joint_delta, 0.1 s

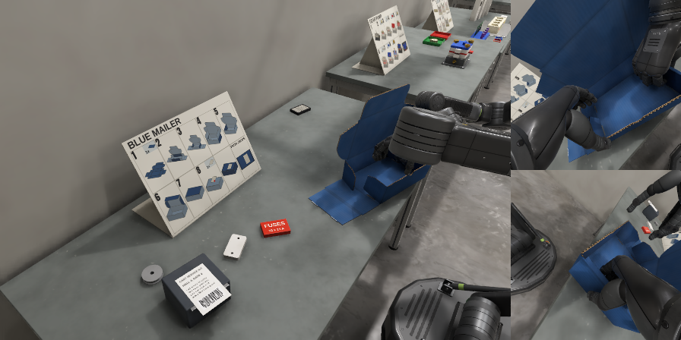R joints 39 38 -43 110 74 -83 -40, 384 -119 810, 0 -10 -100, -2 100 -10, 3, tips 16 33 124, 19 54 122, 3 49 116, -11 44 113, -28 63 110. L joints 107 36 -115 132 46 -67 92, 397 67 907, 2 0 -100, -95 30 -2, 80, tips 15 0 125, 21 -94 126, 4 -95 125, -13 -96 122, -28 -96 107. Torso joints 267. Base. Camera 198 1049 1550, 48 -64 -60, -79 -61 1

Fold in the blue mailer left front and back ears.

R499501501502500501503498t500528488i500491496m502493495r501491494l500500500 L510461509541498465553504t500503500i500498500m500501500r500500500l500499500 T498 B500500500
